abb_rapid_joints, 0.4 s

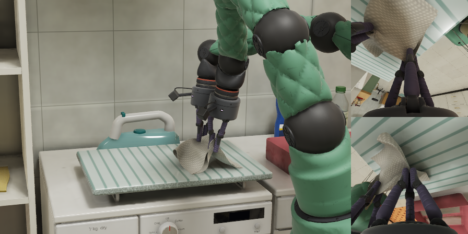R joints -33 70 3 49 -9 69 123, 588 223 133, -6 12 -99, 99 10 -5, 5. L joints -3 12 23 106 -46 41 11, 491 217 133, 14 13 -98, -44 -88 -18, 8. Torso joints 245. Camera -949 758 592, 93 -28 -24, -28 -96 1
T_ROB_R: MoveAbsJ [-33.3,69.7,2.7,48.7,-9.5,69.1,122.5], vmax, fine, tool0;
T_ROB_R: g_MoveTo 4.7;
T_ROB_L: MoveAbsJ [-3.1,12.2,23.4,106.1,-46.3,40.7,11.1], vmax, fine, tool0;
T_ROB_L: g_MoveTo 7.8;
Set_torso [245.3];

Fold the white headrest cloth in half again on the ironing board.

T_ROB_R: MoveAbsJ [-30.8,64.8,2.9,50.7,5.4,63.4,113.8], vmax, fine, tool0;
T_ROB_R: g_MoveTo 0.0;
T_ROB_L: MoveAbsJ [-9.3,13.5,22.2,101.6,-55.9,58.3,18.7], vmax, fine, tool0;
T_ROB_L: g_MoveTo 6.6;
